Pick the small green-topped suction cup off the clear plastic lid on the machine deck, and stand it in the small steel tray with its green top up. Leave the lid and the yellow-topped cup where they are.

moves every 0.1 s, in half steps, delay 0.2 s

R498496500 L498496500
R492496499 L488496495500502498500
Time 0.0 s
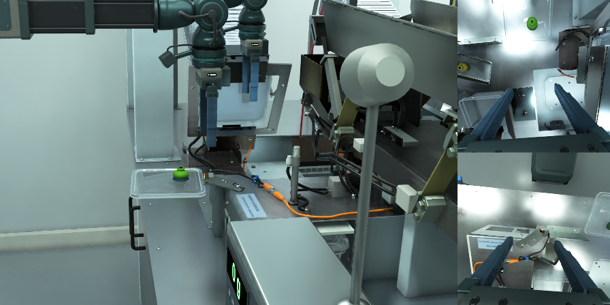C519 R491598556500600500479500598080e466535550 L514598645500600500480500598080e488535641

R480496496 L475496487500506496500
R467496492 L456496479501512492500
R455496491 L436494475501516488500
R443496490 L418494475501520486500
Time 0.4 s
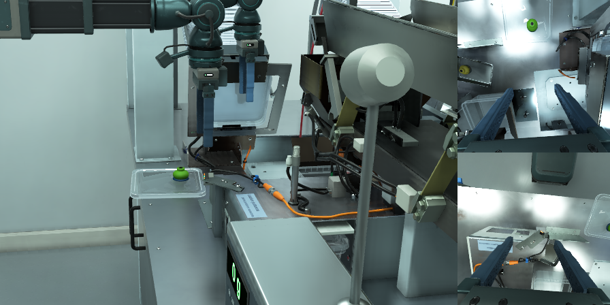C519 R489598555500600500479500598080e464535549 L511598644502600500483500599080e485535640

R433496487 L404492478502524484500
R429496486 L395492485502526482500
R429496486 L394490495500526482500
R429498486 L395490503498526484500
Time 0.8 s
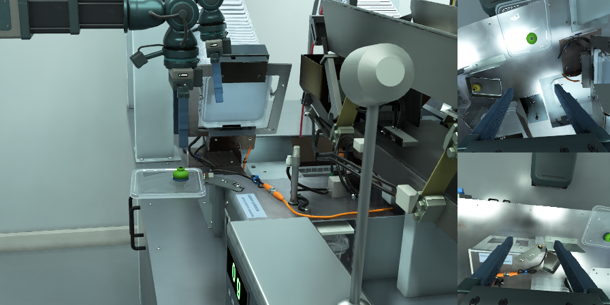C519 R476598553501600500479500598080e453535547 L492597639513599500500500600080e462535635

R431498487 L396490513498526484500
R435498487 L404488518498524484500
R441498488 L415488521498522486500
R453498489 L433490521497518490500
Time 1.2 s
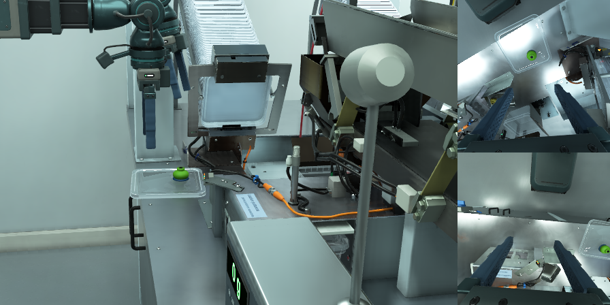C519 R461598550501600500479500598080e438535544 L470595641526596495520500598080e432535637

R467498492 L452492517499512494500
R480498496 L473496509498506496500
L488498503
hold
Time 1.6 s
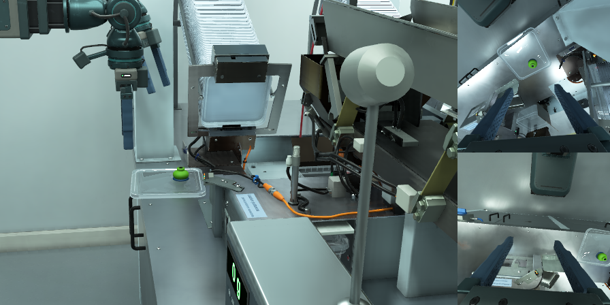C519 R452597548501600500479500598080e427535542 L457594645532594490531500595080e413535642

hold
hold
R498500500 L498500500
R498508500e500510500 L498508500e502510500
R498518500e500520500 L498518498e502520498
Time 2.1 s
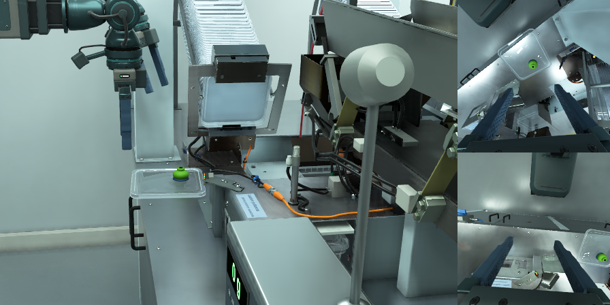C519 R452598548500600500479500598080e427535542 L456594645533594489531500595080e412535643

R498528500e500530500 L498528498e502530498
R498538500e500538500 L498538500e502538500
R498548498e500542500 L498548500e506542501
R498554498e500544500 L498556500e508544499
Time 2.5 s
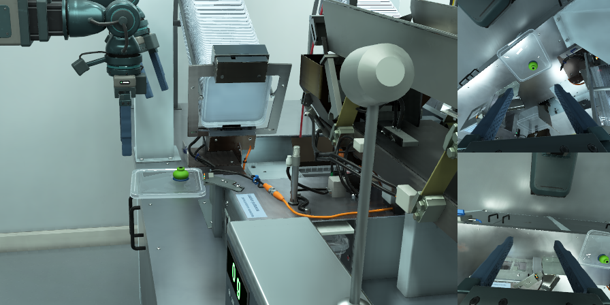C519 R452602548500600500479500598080e427539542 L456598645533594489531500595080e412539642

R498554500e500544500 L500554500e506544499
R498556500e500544500 L500552500e504544500
R498554500e500544500 L498550500e500544500
R498556500e500544500 L498554500e502544498
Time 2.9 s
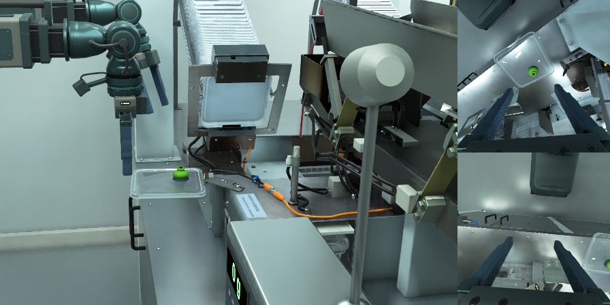C519 R452612548500600500479500598080e427549542 L456608645531594490531500595080e413549642

R498556500e500544500 L498552500e502544498
R498554500e500544500 L498552500e502544500
R498554500e500542500 L498552500e500542500
R498554500e500544500 L498550500e500544500
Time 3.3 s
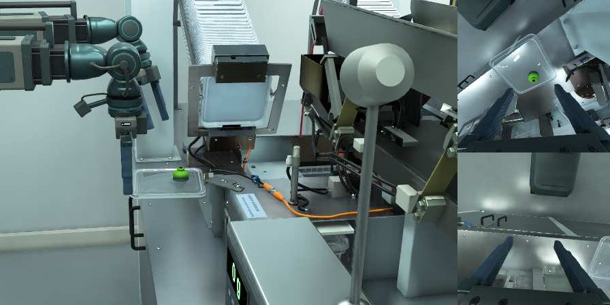C519 R452622548500600500479500598080e427559542 L456618645531594490531500595080e413559642

R498556498e500544500 L498552500e502544498
R498554498e500544500 L498552500e502544498
R498554500e500544500 L498552498e502544498
R500554500e500544500 L498552498e502544498
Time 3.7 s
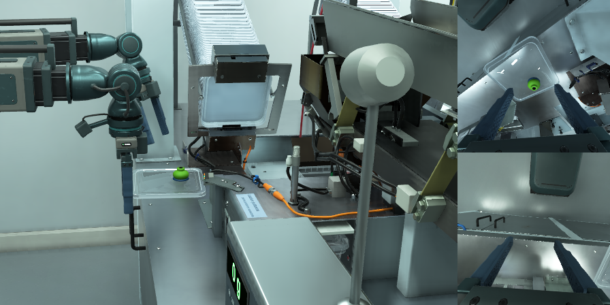C519 R452632548500600500479500598080e427569542 L456628645531594490531500595080e413569642

R500554500e500544500 L498552500e502544500
R498556500e500544500 L498552500e502544500
R498554500e498544500 L498550500e502544500
R498550500e500544500 L498546500e500544500
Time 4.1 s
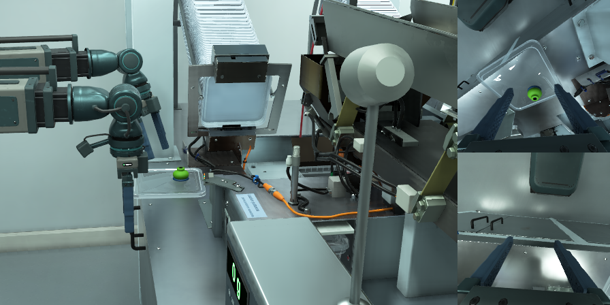C519 R452642548500600500479500598080e427579542 L456638645531594490531500595080e413579642

R498542500e500544500 L498538500e496544502
R498528500e500532500 L498528500500502498500e496532500
R498512500e500514500 L498512500e500514500
L498500500500500500500
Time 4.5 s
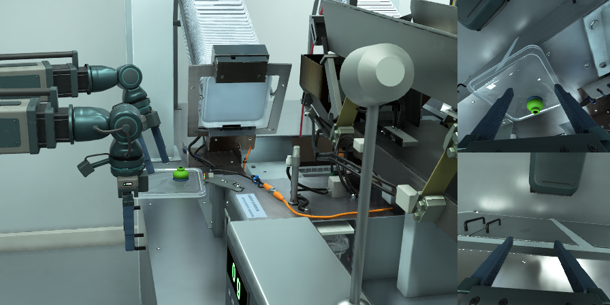C519 R452651548500600500479500598080e427589542 L456648645533594489531500595080e412589642

hold
hold
L500498498
hold
L509498495
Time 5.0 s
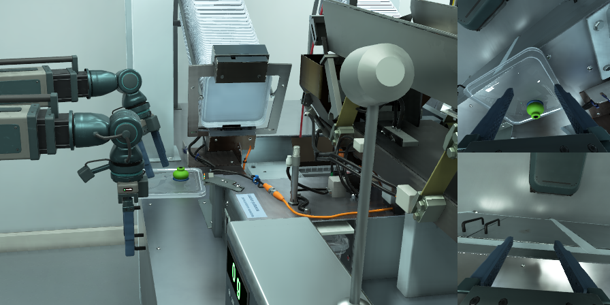C519 R452653548500600500479500598080e427590542 L456649645532594489532500595080e412590643

L530498487
L550498481
L561498478
L554498480500500500460
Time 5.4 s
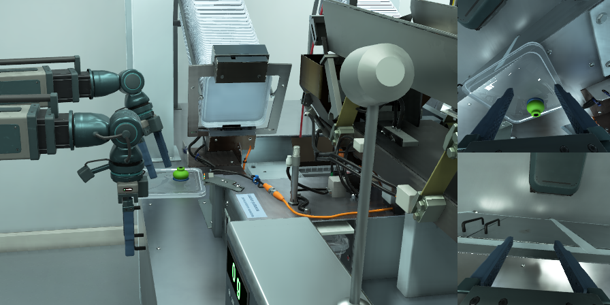C519 R452653548500600500479500598080e427590542 L459649644532594489532500595080e415590642

L536498486500500500460
L519496494500500498460
L506496497
hold
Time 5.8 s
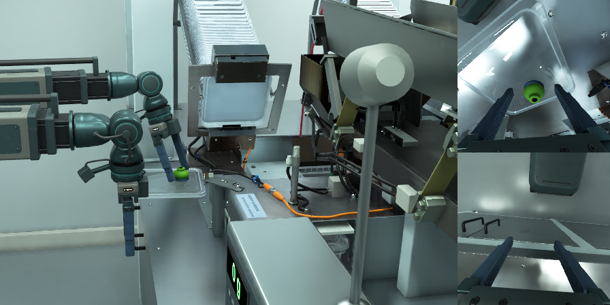C519 R452653548500600500479500598080e427590542 L471650639532594489532500595080e426590639

L498498500500500500468
hold
L498498500
hold
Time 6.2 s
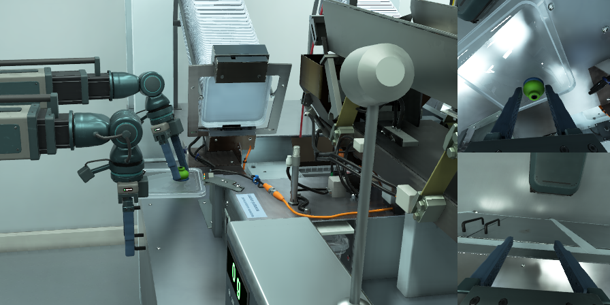C519 R452653548500600500479500598080e427590542 L472650639533594489532500595041e426590639

L498498500500500500493
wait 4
L496498500
hold
hold
hold
R498494498 L498494500
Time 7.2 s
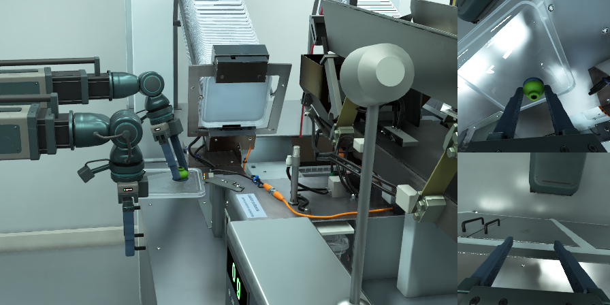C519 R452653548500600500479500598080e427590542 L471650639532594489532500595040e426590639

R498482498e500484500 L498480500e498484500
R498466500e500468500 L498464500e498468500
R498454500e500460500 L498454500e498460500
R498456500e500458500 L498454500e500458500
R498468500e500470500 L498466500e500470500
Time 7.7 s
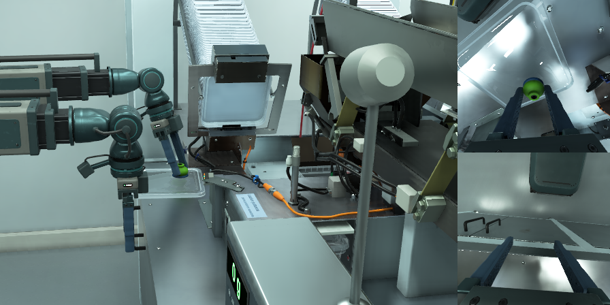C519 R452650548500600500479500598080e427587542 L471646639532594489532500595040e426587639

hold
R500496500
hold
R498498500
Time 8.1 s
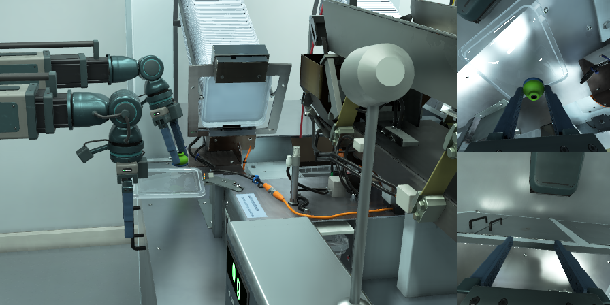C519 R452643548500600500479500598080e427580542 L471639639532594489532500595040e426580639

hold
L502498498
L514498498500502500500
L531498495500504498500
L551498491500504498500
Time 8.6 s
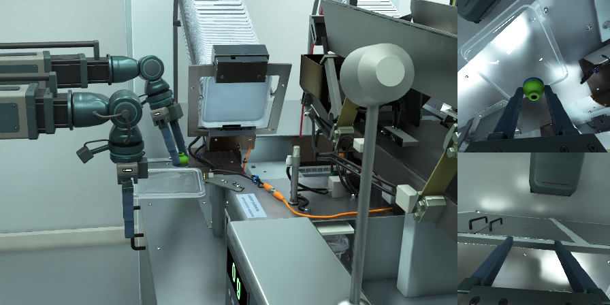C519 R452643548500600500479500598080e427580542 L471640639532594489532500595040e427580639

L566498483500506500500
L577498472500506500500
L583496459498508498500
L580496446498508498500
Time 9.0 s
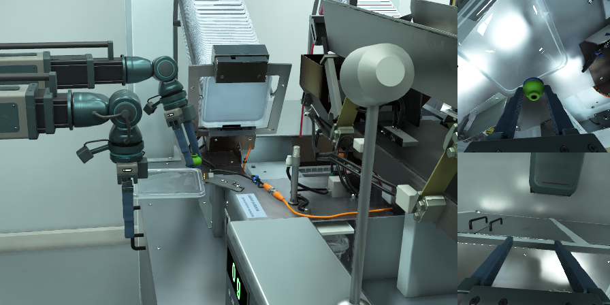C519 R452643548500600500479500598080e427580542 L482640637532594488535500594040e437580638

L573498437500508500500
L564498430500508500500
L558496424500508498500
L553496419500508498500
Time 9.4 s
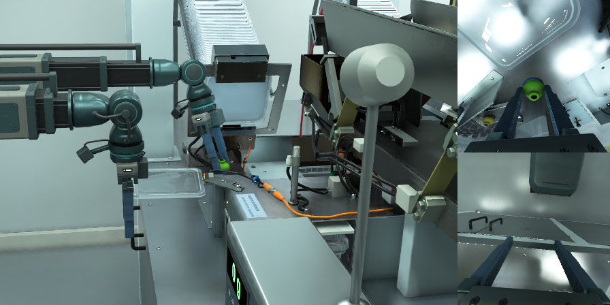C519 R452643548500600500479500598080e427580542 L500640626531594486541500591040e455580631

L545496416498508498500
L539496414498508500500
L535496413500508500500
L529496419500506498500
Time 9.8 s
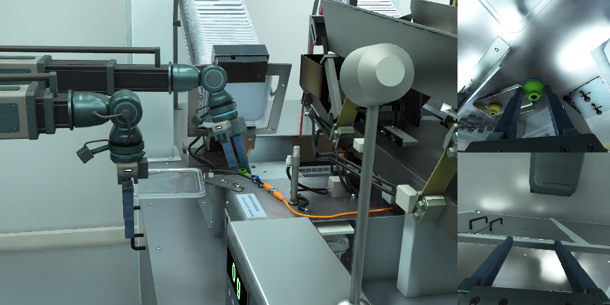C519 R452643548500600500479500598080e427580542 L512640608531594484546500589040e467580617

L522496430500506498500
L516496447
L510498465498502500500
L504498484498502500500
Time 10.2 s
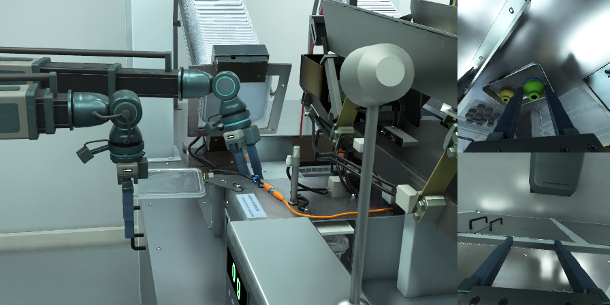C519 R452643548500600500479500598080e427580542 L519640590530594483551499586040e474580603

hold
hold
hold
R498504500e500506500 L498502500e500506500
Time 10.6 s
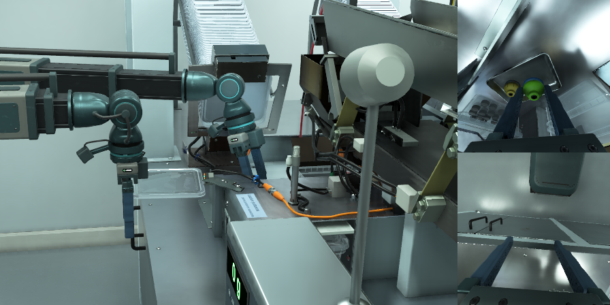C519 R452643548500600500479500598080e427580542 L520640586530594482552500586040e476580599

R498518500e500520500 L498516500e500520500
R498534500e500534500 L498534500e502534498
R498544500e500544500 L498544500e502544498
R498542500e500544500 L498542500e502544500
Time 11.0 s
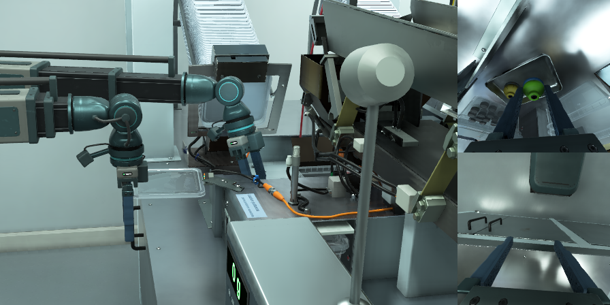C519 R452646547500600500479500598080e427582542 L520642586530594482552500586040e476582599

R498532500e500536500 L498532500e500536500
R498516500e500520500 L498516500e500520500
hold
hold
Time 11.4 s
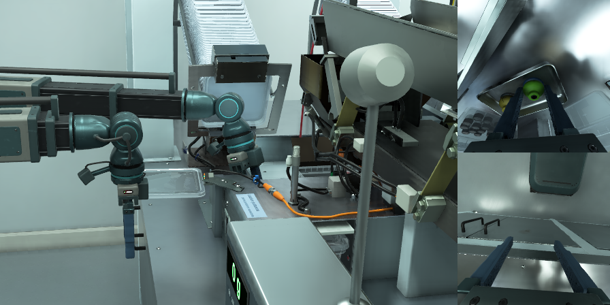C519 R452655547500600500479500598080e427591542 L520651586530594482552500586040e476591599

L498500500500500502514
L498500500500500502513
hold
hold
